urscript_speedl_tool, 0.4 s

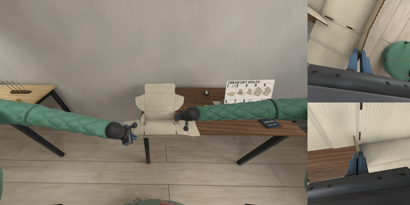R 187 626 519, -19 82 54, -97 -7 -23, 2. L -130 643 362, 35 88 31, 27 22 -94, 8. Base. Head 0 41. Camera 697, 0 67 75, 100 0 0

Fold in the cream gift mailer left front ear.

speedl(in_tool([0.000, -0.004, 0.001, -0.05, -0.01, -0.05]), a=5) # right
rq_move(255) # right
speedl(in_tool([0.000, 0.000, 0.000, 0.00, 0.00, 0.00]), a=5) # left
rq_move(234) # left
set_base([0.000, 0.000, 0.000])
set_head([0.00, 0.00])
